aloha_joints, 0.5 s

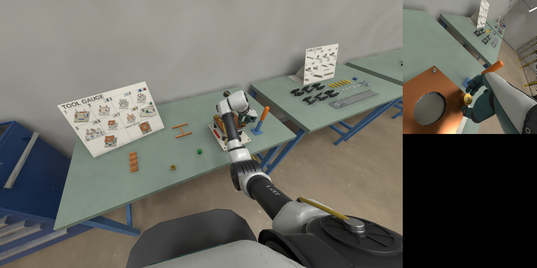R joints 39 6 72 -30 -94 61, 570 -372 965, 0 0 -100, 33 -94 0, 31, tips 14 24 124, 24 70 125, 6 69 125, -10 40 66, -22 40 59. Torso joints 402. Base. Head -12 48. Camera 75 -19 1502, 64 -14 -75, -21 -98 0
[0.676, 0.099, 1.254, -0.515, -1.644, 1.073, 0.32, 0.014, 0.024, 0.124, 0.024, 0.070, 0.125, 0.006, 0.069, 0.125, -0.010, 0.040, 0.066, -0.022, 0.040, 0.059, 0.402, 0.000, 0.000, 0.000, -0.210, 0.838]

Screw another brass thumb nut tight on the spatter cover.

[0.512, 0.332, 1.568, 0.194, -1.440, 0.199, 0.32, 0.014, 0.023, 0.124, 0.024, 0.070, 0.125, 0.006, 0.069, 0.125, -0.010, 0.040, 0.065, -0.021, 0.039, 0.060, 0.402, 0.000, 0.000, 0.000, -0.210, 0.838]
